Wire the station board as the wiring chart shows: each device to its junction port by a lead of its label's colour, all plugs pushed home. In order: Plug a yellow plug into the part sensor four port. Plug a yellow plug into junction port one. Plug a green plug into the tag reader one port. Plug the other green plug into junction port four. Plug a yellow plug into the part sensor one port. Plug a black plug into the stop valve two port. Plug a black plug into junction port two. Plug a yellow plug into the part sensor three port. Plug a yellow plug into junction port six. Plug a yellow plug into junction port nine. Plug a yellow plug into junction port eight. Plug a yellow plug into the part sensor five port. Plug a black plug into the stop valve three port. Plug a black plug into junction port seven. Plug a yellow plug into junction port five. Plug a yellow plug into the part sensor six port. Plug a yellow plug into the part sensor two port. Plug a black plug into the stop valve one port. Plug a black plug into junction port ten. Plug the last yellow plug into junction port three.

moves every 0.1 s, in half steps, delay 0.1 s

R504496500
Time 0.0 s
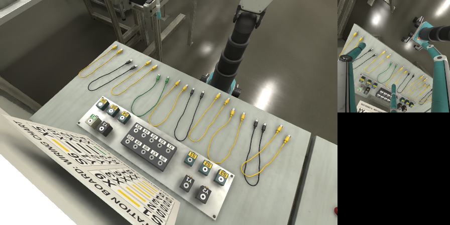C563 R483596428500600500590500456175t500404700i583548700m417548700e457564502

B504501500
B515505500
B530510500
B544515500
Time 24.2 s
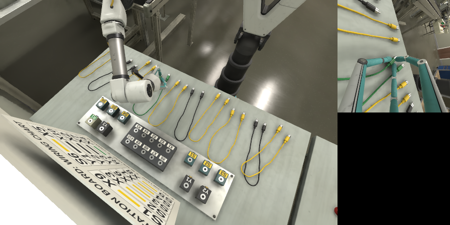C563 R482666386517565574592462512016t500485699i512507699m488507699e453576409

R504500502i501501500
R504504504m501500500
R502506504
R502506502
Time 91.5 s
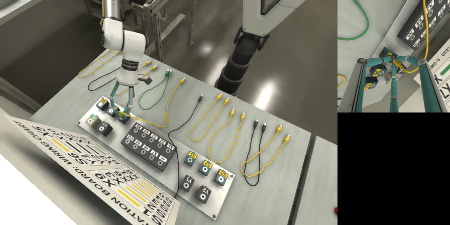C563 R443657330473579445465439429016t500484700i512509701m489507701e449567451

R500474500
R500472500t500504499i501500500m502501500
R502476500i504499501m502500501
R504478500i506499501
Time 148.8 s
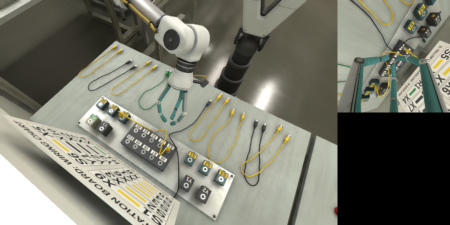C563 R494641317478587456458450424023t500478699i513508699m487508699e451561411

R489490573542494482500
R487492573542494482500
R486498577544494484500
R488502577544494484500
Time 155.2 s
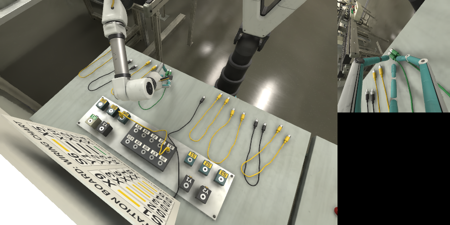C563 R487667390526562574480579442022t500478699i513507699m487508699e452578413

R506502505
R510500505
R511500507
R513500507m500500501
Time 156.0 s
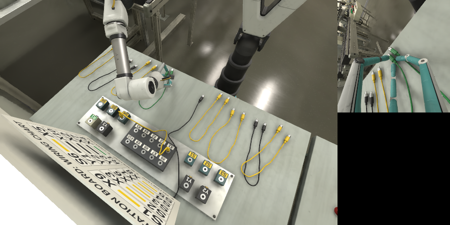C563 R489668392526562574480579442020t500478699i513506699m488506700e452579413

Rm499506501
Rm498507500
hold
Rm498507500
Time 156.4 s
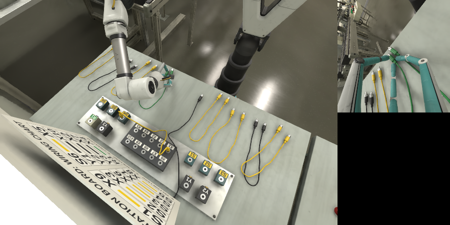C563 R489668392526562574480579442020t500478699i513506699m488506699e452579414

Rm497507501
Rm497507502
Rm498507502
Rm499506502
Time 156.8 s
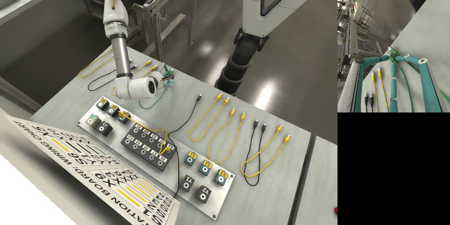C563 R489668392526562574480579442021t500478699i513506699m488507698e452579414

hold
hold
R504500502
hold
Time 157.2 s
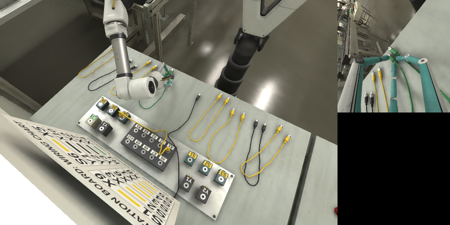C563 R489668392526562574480579442020t500478699i513506699m488507699e452579414

Rm498506502
hold
Rm498507502
Rm497507502
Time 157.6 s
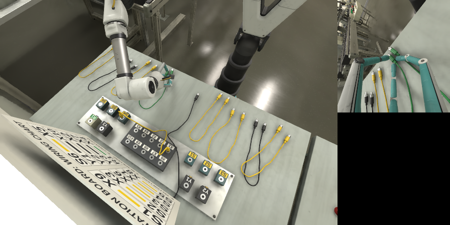C563 R489667392526562574480579442021t500478699i513506699m488507699e452579414

hold
Rm496507502
Rm496508502
hold
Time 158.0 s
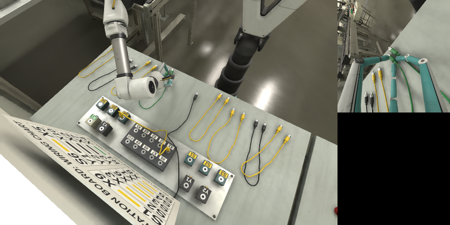C563 R489667392526562574480579442021t500478699i513506699m488507699e452579414

hold
hold
hold
hold
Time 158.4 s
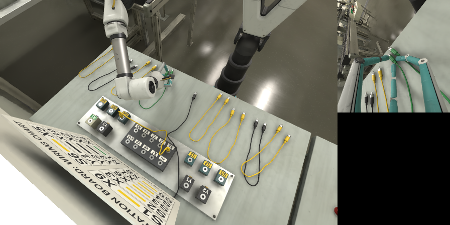C563 R489667392526562574480579442021t500478699i513506699m487507699e452579414

hold
hold
hold
hold
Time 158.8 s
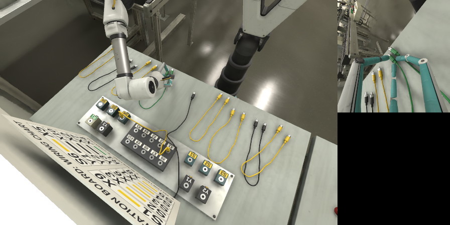C563 R489667392526562574480579442021t500478699i513506699m487507699e452579414

hold
hold
hold
hold
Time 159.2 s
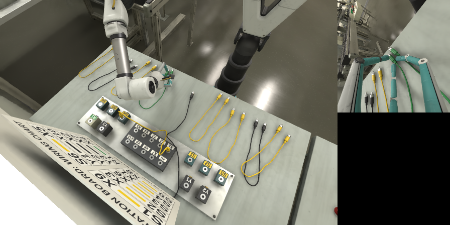C563 R489667392526562574480579442021t500478699i513506699m487507699e452579414

R502500504
R500498504
hold
Rm496507502
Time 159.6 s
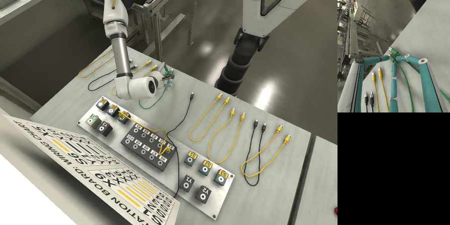C563 R489667392526562574480579442021t500478699i513506699m488508699e452579414

Rm495505502
Rm494504502
R502498502m494503502
Rm493502502
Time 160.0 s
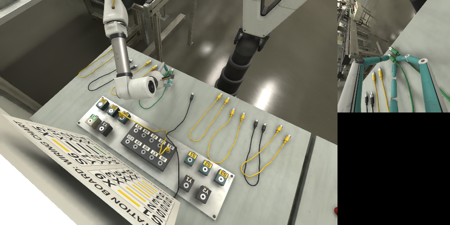C563 R489667392526562574480579442022t500478699i513507699m487508699e452579414

hold
Ri497499501
Ri496498500m506499500
Ri495498499
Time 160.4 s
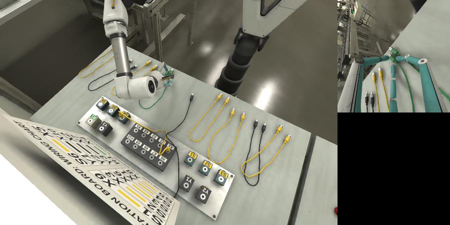C563 R489667392526562574480579442023t500478699i512506700m483508700e452579414

Ri494497498
Ri495498499
Ri495498499
Ri496499500m502500499
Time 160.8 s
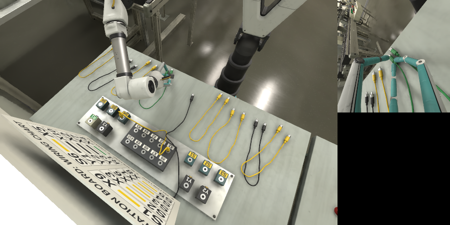C563 R489667392526562574480579442016t500478699i507503698m489507700e452579414

Ri495499500m503500499
Rm504499499
Ri493499498
Ri493499497
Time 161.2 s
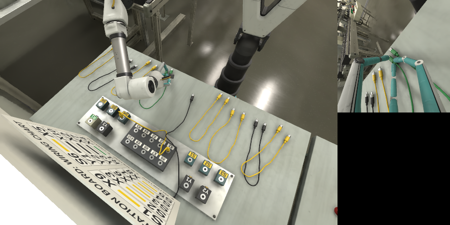C563 R489667392526562574480579442014t500478699i505502699m488507700e452579414

Ri493499497
hold
hold
hold
